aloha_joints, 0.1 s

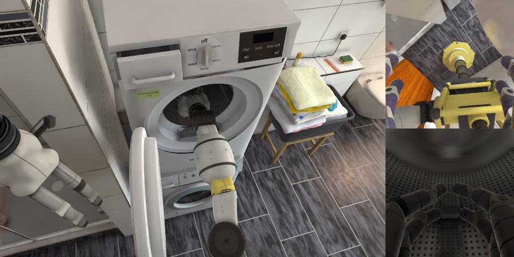R joints 98 7 -94 37 -79 32 -95, 1200 -12 1121, 74 48 -47, 54 -84 -1, 9, tips 29 -17 235, 29 18 235, -29 33 235, -29 -32 235. L joints 147 20 -92 78 -38 115 -27, 454 112 1477, 0 0 -100, -12 -99 0, 202, tips 29 117 235, 29 -117 234, -29 -117 234, -29 117 234. Torso joints 557. Camera 334 -281 2125, 55 13 -83, 31 -95 5
[2.567, 0.342, -1.601, 1.357, -0.658, 2.011, -0.472, 1.00, 0.029, 0.117, 0.235, 0.029, -0.117, 0.234, -0.029, -0.117, 0.234, -0.029, 0.117, 0.234, 1.704, 0.115, -1.639, 0.642, -1.371, 0.563, -1.654, 0.05, 0.029, -0.017, 0.235, 0.029, 0.018, 0.235, -0.029, 0.033, 0.235, -0.029, -0.032, 0.235, 0.557]

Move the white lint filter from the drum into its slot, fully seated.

[2.567, 0.342, -1.601, 1.357, -0.658, 2.011, -0.471, 1.00, 0.029, 0.117, 0.235, 0.029, -0.117, 0.234, -0.029, -0.117, 0.234, -0.029, 0.117, 0.234, 1.704, 0.115, -1.639, 0.642, -1.371, 0.563, -1.654, 0.00, 0.029, -0.012, 0.235, 0.029, 0.012, 0.235, -0.029, 0.033, 0.235, -0.029, -0.033, 0.235, 0.557]
